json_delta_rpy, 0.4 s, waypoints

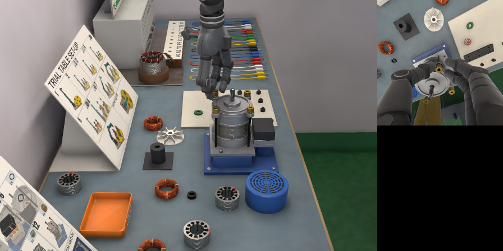R 727 -217 185, -1 -3 -100, -15 -99 3, 20, tips 0 -22 177, 15 21 178, -15 21 178. Base. Camera 383 782 727, 33 -78 -53, -93 -37 -3

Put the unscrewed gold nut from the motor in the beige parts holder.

{"arm": {"position": {"x": -0.5, "y": 0.3, "z": -0.3}, "grip": 0.06, "thumb": {"thumb_x": 0.0, "thumb_y": 2.2, "thumb_z": -0.7}, "index": {"index_x": 0.0, "index_y": -8.6, "index_z": 0.0}, "middle": {"middle_x": 0.0, "middle_y": -8.6, "middle_z": 0.0}}, "base": {"forward": 0.1, "left": 0.0, "turn_left": 0.0}}
